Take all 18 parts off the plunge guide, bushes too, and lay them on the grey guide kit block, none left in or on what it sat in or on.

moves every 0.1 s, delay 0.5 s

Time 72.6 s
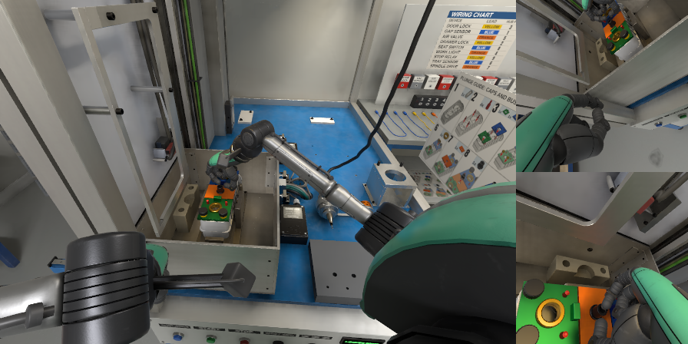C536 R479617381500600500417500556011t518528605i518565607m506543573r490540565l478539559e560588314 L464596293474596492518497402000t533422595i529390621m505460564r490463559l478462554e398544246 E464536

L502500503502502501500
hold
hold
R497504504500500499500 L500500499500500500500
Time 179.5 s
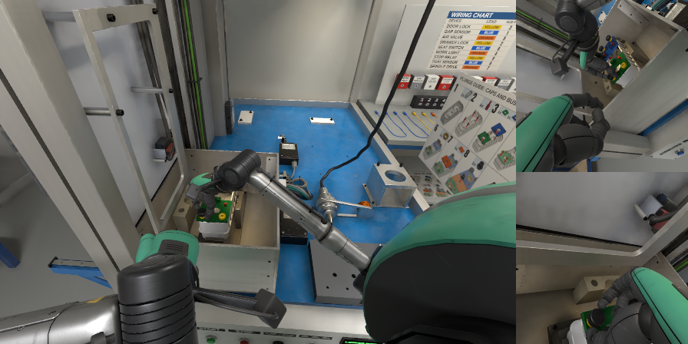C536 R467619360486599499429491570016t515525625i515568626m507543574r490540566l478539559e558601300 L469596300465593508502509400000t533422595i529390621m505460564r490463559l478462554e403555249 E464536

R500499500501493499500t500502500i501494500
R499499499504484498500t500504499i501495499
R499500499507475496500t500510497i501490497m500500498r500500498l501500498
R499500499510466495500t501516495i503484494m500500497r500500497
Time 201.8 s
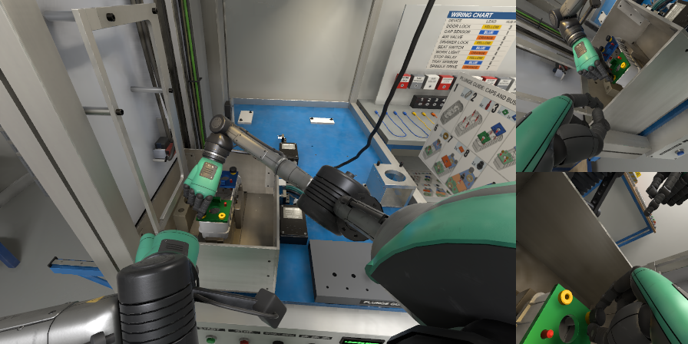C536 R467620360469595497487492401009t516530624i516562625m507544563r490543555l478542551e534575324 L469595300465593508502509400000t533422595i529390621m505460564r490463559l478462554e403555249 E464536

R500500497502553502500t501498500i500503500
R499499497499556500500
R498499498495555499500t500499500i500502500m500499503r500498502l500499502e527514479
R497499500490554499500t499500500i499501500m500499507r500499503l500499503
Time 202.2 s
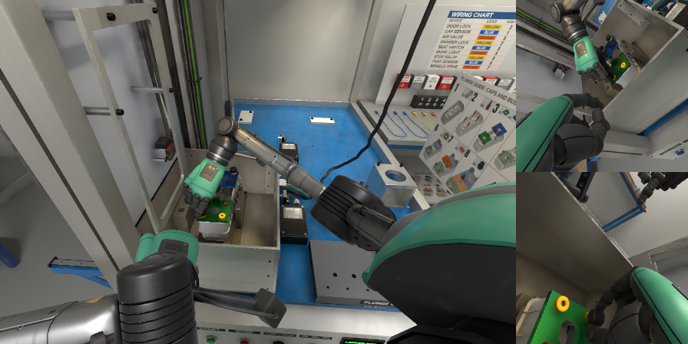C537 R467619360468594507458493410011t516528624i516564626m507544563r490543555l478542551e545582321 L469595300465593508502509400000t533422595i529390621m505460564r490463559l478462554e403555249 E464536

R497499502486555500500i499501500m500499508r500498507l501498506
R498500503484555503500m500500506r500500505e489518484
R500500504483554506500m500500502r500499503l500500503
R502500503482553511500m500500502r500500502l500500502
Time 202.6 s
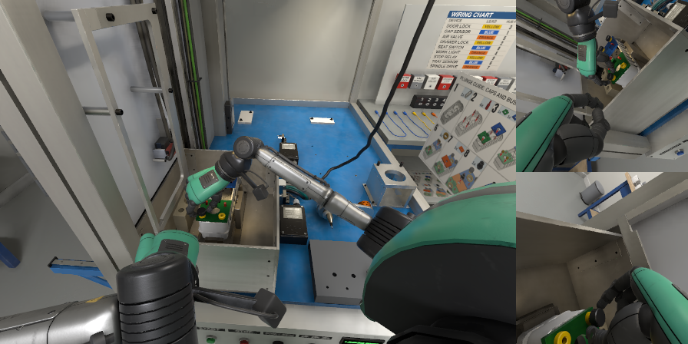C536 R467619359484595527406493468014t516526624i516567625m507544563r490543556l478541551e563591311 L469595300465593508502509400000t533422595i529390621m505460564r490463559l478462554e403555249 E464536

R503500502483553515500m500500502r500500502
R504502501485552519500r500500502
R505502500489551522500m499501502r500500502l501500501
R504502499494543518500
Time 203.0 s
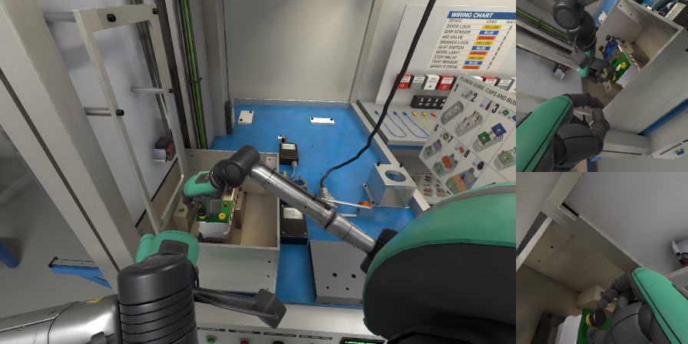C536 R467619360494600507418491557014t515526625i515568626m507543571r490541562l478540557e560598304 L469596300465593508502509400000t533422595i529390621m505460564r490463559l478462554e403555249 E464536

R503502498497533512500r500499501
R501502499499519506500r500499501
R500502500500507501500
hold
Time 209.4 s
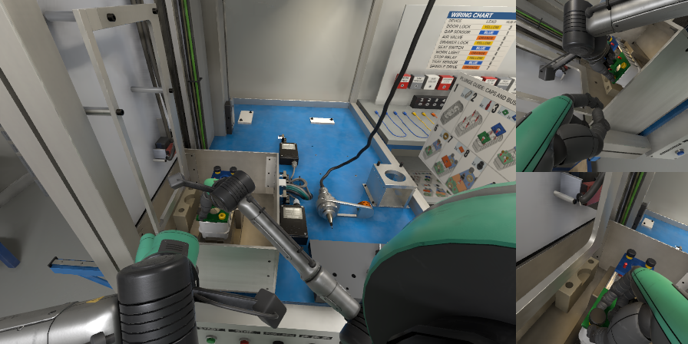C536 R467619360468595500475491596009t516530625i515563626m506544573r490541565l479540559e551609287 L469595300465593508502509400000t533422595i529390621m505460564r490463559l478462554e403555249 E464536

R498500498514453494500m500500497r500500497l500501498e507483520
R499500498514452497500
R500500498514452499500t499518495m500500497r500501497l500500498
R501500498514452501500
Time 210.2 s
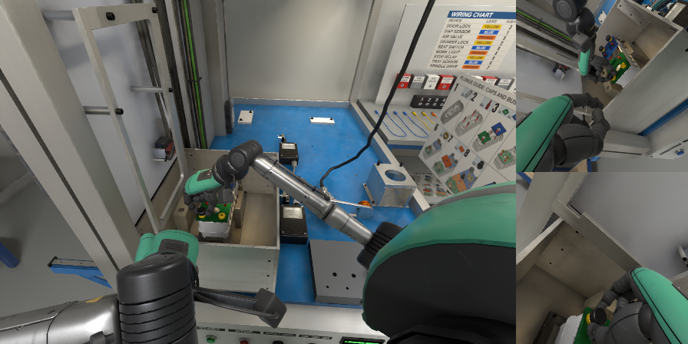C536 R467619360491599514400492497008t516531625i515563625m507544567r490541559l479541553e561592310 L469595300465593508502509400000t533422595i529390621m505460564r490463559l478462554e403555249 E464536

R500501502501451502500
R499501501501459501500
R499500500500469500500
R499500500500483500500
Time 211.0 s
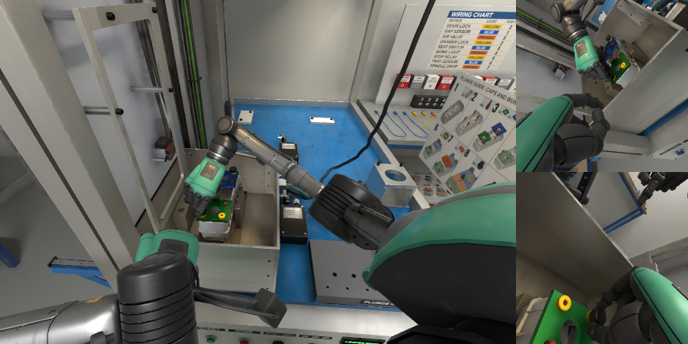C536 R467619360468595498481492402008t516531625i515563625m507544563r490542556l478542551e536577324 L469595300465593508502509400000t533422595i529390621m505460564r490463559l478462554e403555249 E464536

R499499499500503500500t500504499i501496499
R499498498500509500500t500499500i500501500m500499500r500499500
R499498497501521501500t500499500i500501500
R500499497501533502500t500499500i499502500
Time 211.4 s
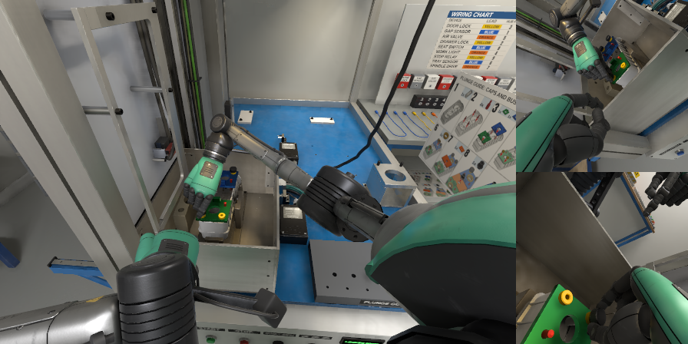C537 R467619360468595496486492401008t516531625i515563625m507544563r490542556l478542551e534575324 L469595300465593508502509400000t533422595i529390621m505460564r490463559l478462554e403555249 E464536

R501500497501545502500t500499500i500503500
R500500497501553502500t501497500i500504500
R499499497498556500500i500502500
R498498499494556498500t500498500m500500503r500499502l500499501e526515479
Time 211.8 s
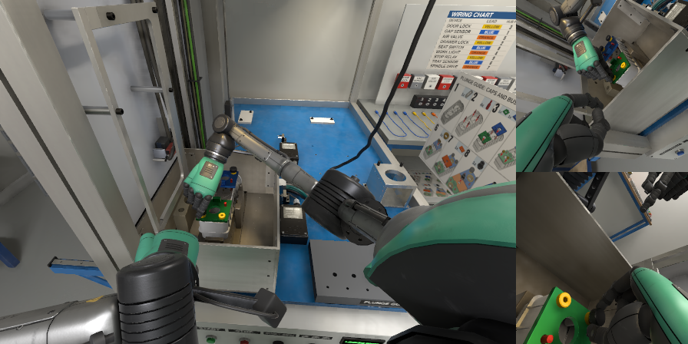C537 R467619360468595502471493405011t516528625i515564626m507544563r490542556l478542551e540579322 L469595300465593508502509400000t533422595i529390621m505460564r490463559l478462554e403555249 E464536

R497499501489556498500m500499506l500498504
R496500502485556500500t499501499m500501507r500499506l500499503
R498499503484555503500m500500503r500500504l501498503e491518483
R500499503483554506500m499501504r500500503l501499504
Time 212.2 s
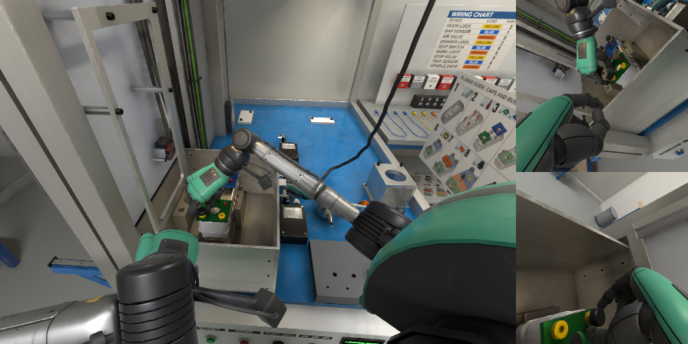C536 R467619360478595524414493450015t516525625i515568626m507544563r490542556l478542551e560589313 L469595300465593508502509400000t533422595i529390621m505460564r490463559l478462554e403555249 E464536

R502500502482554511500m499500502r500500502
R503501502484553515500m500501503r500500502l500501503
R504502501486552519500m500500502r500500502l500500502
R505502499489550521500m500500502r500500502
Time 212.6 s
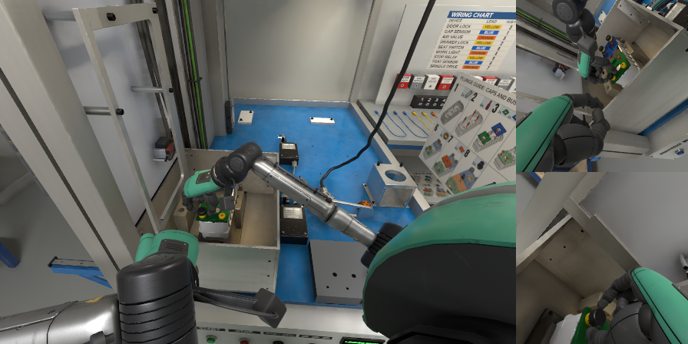C536 R467619360495599514405491531015t516526624i515568626m507544569r490540561l478540555e561596306 L469595300465593508502509400000t533422595i529390621m505460564r490463559l478462554e403555249 E464536

R504502498494543517500m500500502r500500502
R503502498498532511500
R501501499500518505500
hold
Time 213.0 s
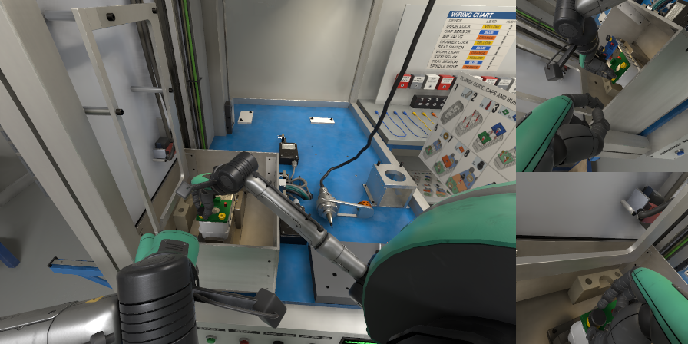C536 R467619360476597499458491590015t515526624i515568626m506544572r490540564l478539559e554606294 L469595300465593508502509400000t533422595i529390621m505460564r490463559l478462554e403555249 E464536

hold
hold
R500501500t500502500i500497500
R500500500499498500500t499504500i500494500
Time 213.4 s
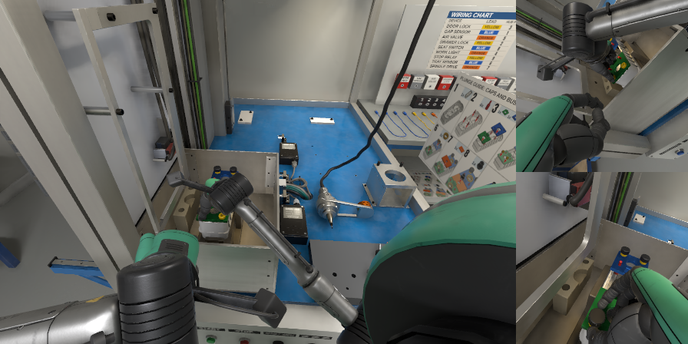C536 R468619360459591510506492600015t515526624i515568626m506544574r490540566l478539560e547612281 L469595300465593508502509400000t533422595i529390621m505460564r490463559l478462554e403555249 E464536

R500500500499496499500
R500500501500493498500t500504500i501494500
R499500501501484495500t501502500i501496499
R499499502502474492500t501508498i502490497m500500498r500500498l501501498
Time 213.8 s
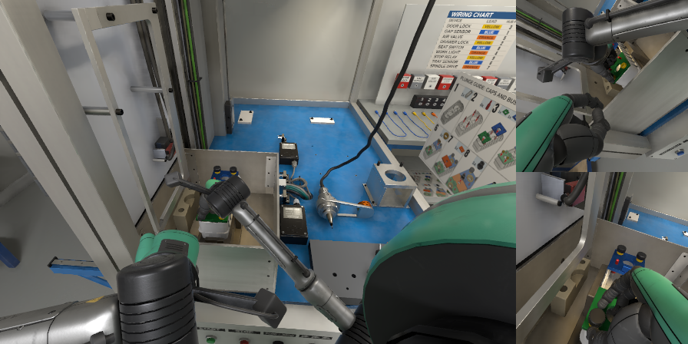C536 R467619360460591510506492599014t515526624i515567626m506544574r490540566l478539560e546612281 L469595300465593508502509400000t533422595i529390621m505460564r490463559l478462554e403555249 E464536

R498499502504465488500t501514496i502485495m500500497r500500497
R497499501507458485500t500515495i502484494m500500497r500500497l501500497
R496499500510454485500t500516495i502483494m500500497r500500497l500500497
R497499499512454487500m500500497r500500497
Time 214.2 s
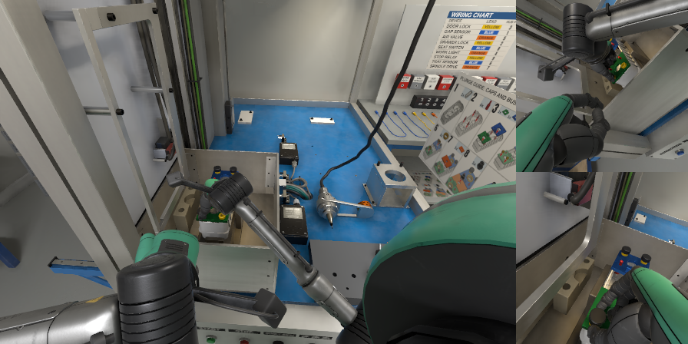C536 R467619360463593505492492599010t515529625i515563626m506544574r490540566l478539560e549611284 L469595300465593508502509400000t533422595i529390621m505460564r490463559l478462554e403555249 E464536

R498500498513453491500i503484495m500500497r500500497l500500498
R499500498513452494500m500500497r500500497l501501498
R500500498514452496500e504485516
R501501498515453499500m500500497r500501497l500501498
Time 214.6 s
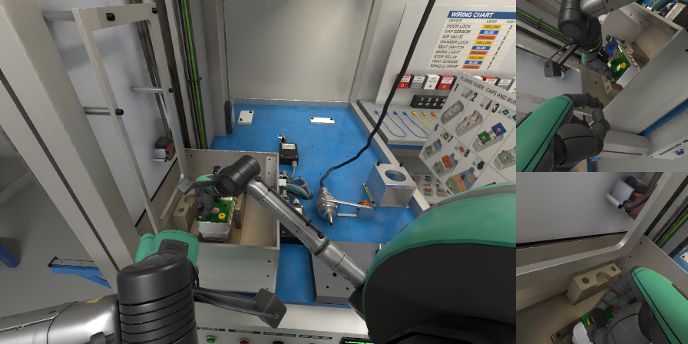C536 R467619360483599497436491577009t516529624i515562625m507544571r490540562l479539556e557602299 L469595300465593508502509400000t533422595i529390621m505460564r490463559l478462554e403555249 E464536

R501501498514453502500
R502501499513452503500m500500497l500501498
R502501500509451504500
R502501501504450503500m500501498r499501499l500501499
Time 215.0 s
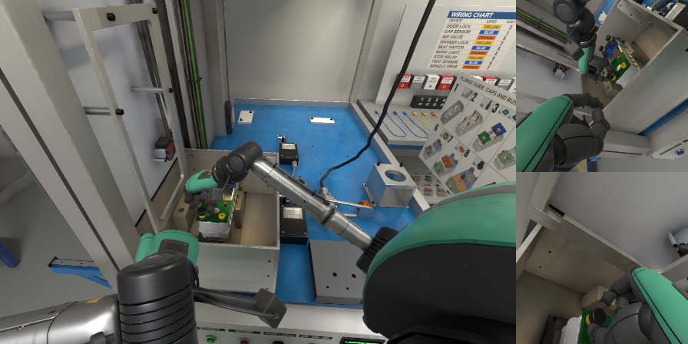C536 R467619360492599512401492506008t516530624i516562626m507544567r490540559l479540553e560594308 L469595300465593508502509400000t533422595i529390621m505460564r490463559l478462554e403555249 E464536

R501501502502450502500
R501501502501451502500
R500501502500459501500i502483494r500502499
R500501501500469500500
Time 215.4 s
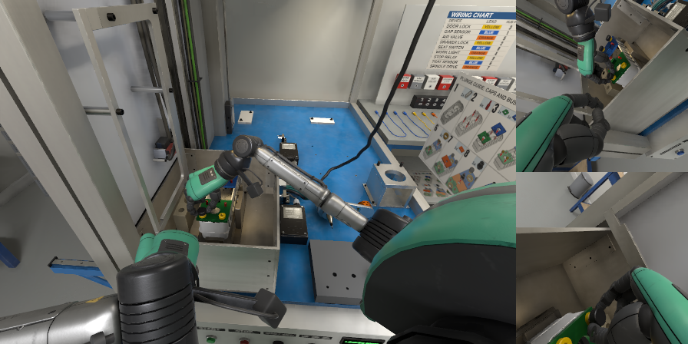C536 R467619360479596518417492445008t516530624i516562626m507544564r490541557l479541551e557589314 L469595300465593508502509400000t533422595i529390621m505460564r490463559l478462554e403555249 E464536

R500500500501483500500
hold
hold
R500499499500503500500t500511497i502487496
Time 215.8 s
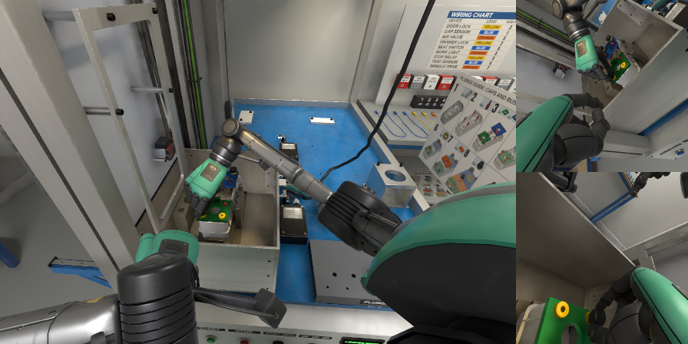C536 R467619360468595500472491405009t516530624i516562626m507545563r490542556l478542551e539579323 L469595300465593508502509400000t533422595i529390621m505460564r490463559l478462554e403555249 E464536

R499498498500509500500t500504499i501496499
R499498498500521501500t500499500i500501500
R500499498501533502500i499502500
R500499497501545502500t500499500i499502500
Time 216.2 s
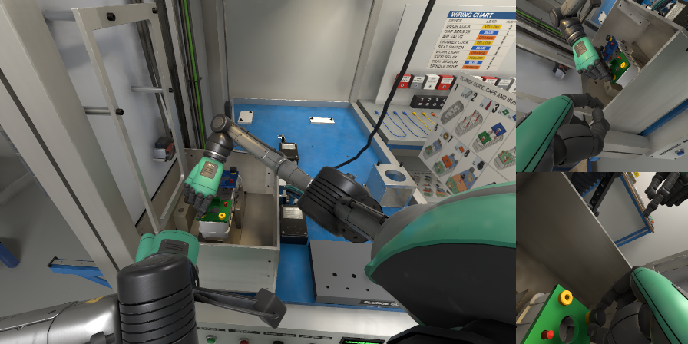C536 R467619360468595496486492401009t516530624i515562626m507545563r490543555l478542551e534576324 L469595300465593508502509400000t533422595i529390621m505460564r490463559l478462554e403555249 E464536

R500500497501553502500t501498500i500502500
R499499497498556500500t501498500i500503500
R497499498493556498500e526514479
R496499501488555498500t499500500i500502500m500500502r500499502l500499501
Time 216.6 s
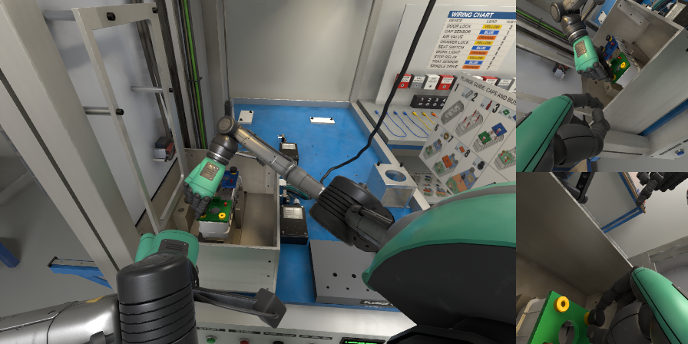C537 R467619360468594507457492410012t515528624i515564626m507545563r490543555l478542551e545583320 L469595300465593508502509400000t533422595i529390621m505460564r490463559l478462554e403555249 E464536

R497499503485555499500m500498507r500498506l501498505
R499500503484555502500m500498507r500498504l500499503e491519483
R500500503483555506500m500500503r500497504l501499506
R502500502482554511500m500500502r500498504
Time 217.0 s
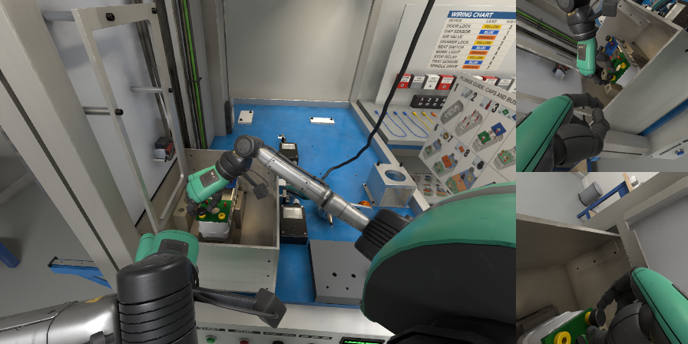C536 R467619360484596524405492469015t516526624i515567626m507545563r490543555l478542551e561591310 L469595300465593508502509400000t533422595i529390621m505460564r490463559l478462554e403555249 E464536

R503500502484553515500m499500502l501499504
R504502501486552519500
R505503500489550521500m500500502r500500502
R504503498494542517500m500500502
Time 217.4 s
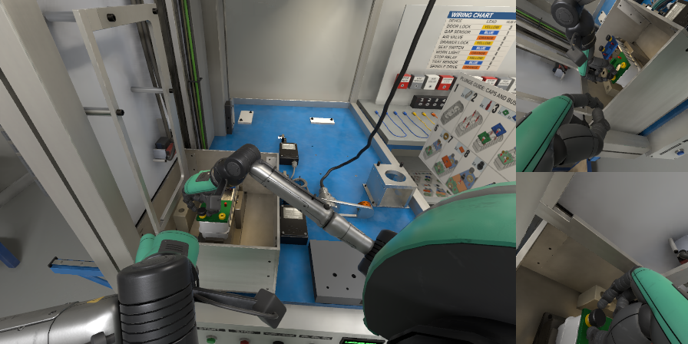C536 R467619360494600507414491550015t515526624i515568626m507543569r490541561l478540555e559599303 L469596300465593508503509400000t533422595i529390621m505460564r490463559l478462554e403555249 E464536

R502502498497532510500m500500502r500501501e483511474
R501501499499518505500m500500502r500501501
hold
R500501500
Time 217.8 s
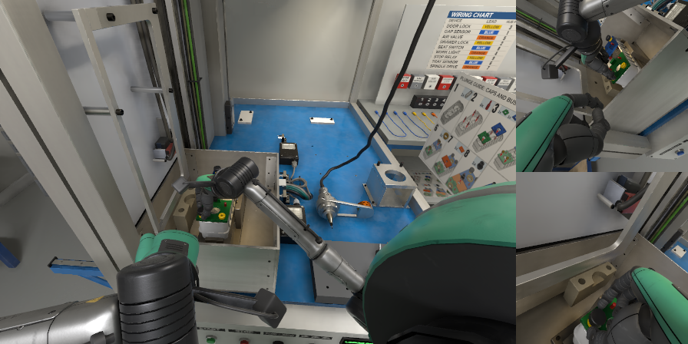C536 R467619360467594501476491597015t515526624i515568626m506543571r490539564l479539559e552609288 L469595300465593508502509400000t533422595i529390621m505460564r490463559l478462554e403555249 E464536

hold
Rt500502500i500496499
R499500499500499499500t500505500i500494500
R498500500500498498500
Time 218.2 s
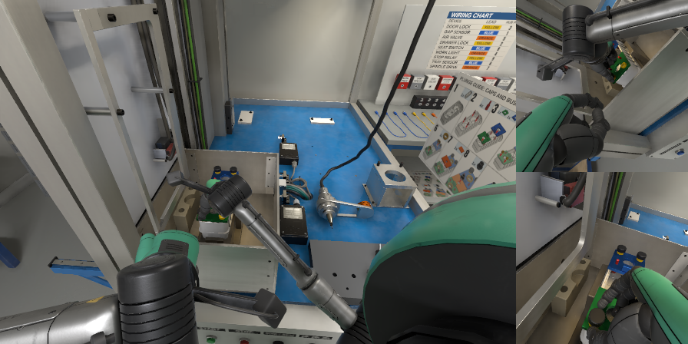C536 R468619360459590510507492599014t515526624i515568626m506543573r490540566l479539559e547612281 L469595300465593508502509400000t533422595i529390621m505460564r490463559l478462554e403555249 E464536

R499500500500496498500t500504500i500498500
R500500500500493498500i501495498
R500500501501485495500t501508498i501489497m500501498r500500498l500500498
R498500502502475492500t501514496i502484495m500500497r500500497
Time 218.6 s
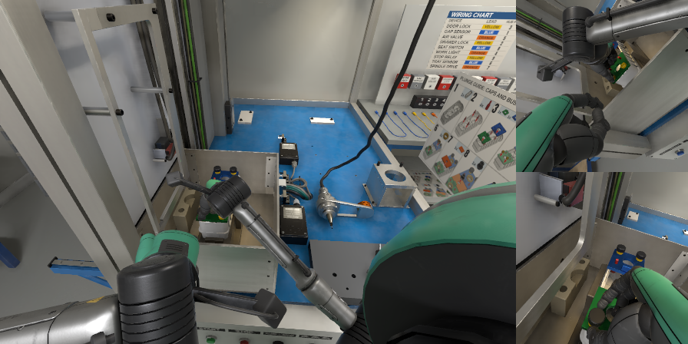C536 R467619360459591510506492600011t515528624i515565625m506543574r490540566l479539559e547612281 L469595300465593508502509400000t533422595i529390621m505460564r490463559l478462554e403555249 E464536

R497499502504465488500t501515495i503484495m500500497r500500497l501500497
R497499501506457485500t501516495i503484495m500500497r500500497
R496499501509454485500m500500497r500500497l501501498
R496500500512454487500t500515495m500500497r500500497l500500498
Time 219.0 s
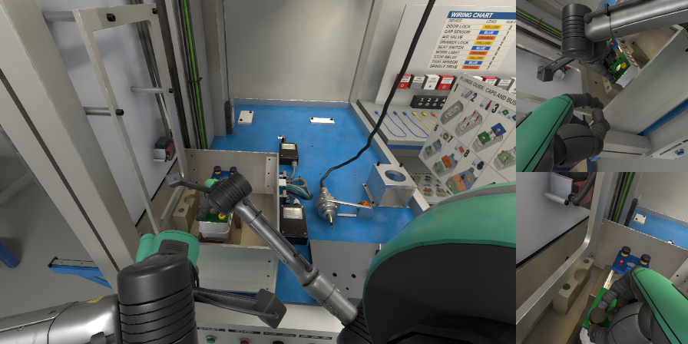C536 R467619360463593505493492599009t516530625i515564625m506543573r490540565l479539559e549610285 L469595300465593508502509400000t533422595i529390621m505460564r490463559l478462554e403555249 E464536

R497500498513453491500m500500497r500500497l500500498
R498500498513453494500
R499501498514453496500m500500497r500501497l500501498
R500501498515452499500
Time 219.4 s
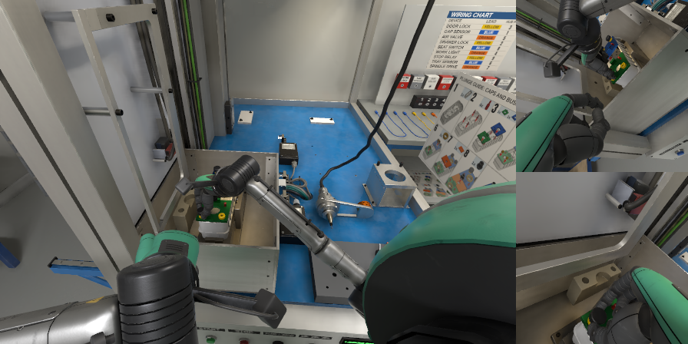C536 R467619360484599497437492577008t516530624i516562625m507544569r490540562l479539556e557602299 L469595300465593508502509400000t533422595i529390621m505460564r490463559l478462554e403555249 E464536

R501501498514452502500
R502502499513452503500m500501498r499501499l500501499
R502502500509451504500
R501501501504451503500
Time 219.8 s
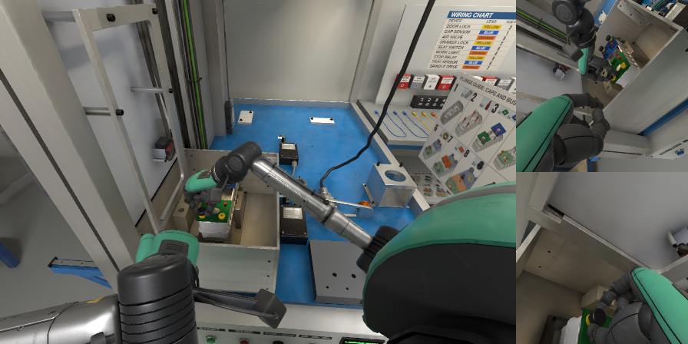C536 R467619360493599512400492506008t516530624i516562625m507544565r490540558l479540553e561593309 L469595300465593508502509400000t533422595i529390621m505460564r490463559l478462554e403555249 E464536

R501501502501450502500r500502499l500501499
R500501502501451501500
R500501501501459501500
R500501501500469500500
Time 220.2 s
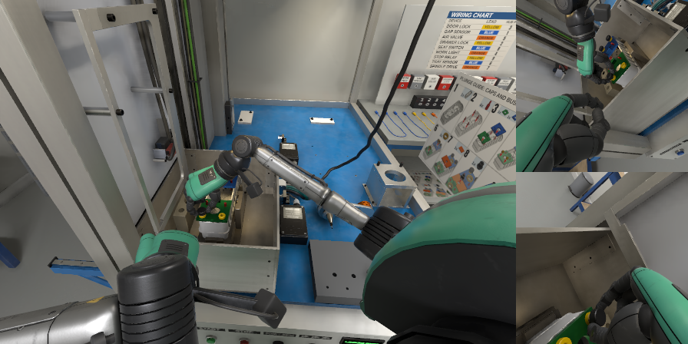C536 R467619360479596519417492445008t516530624i516562625m507545563r490541557l478541552e557588315 L469595300465593508502509400000t533422595i529390621m505460564r490463559l478462554e403555249 E464536

R499501500500483499500
R499501500500494499500
hold
hold
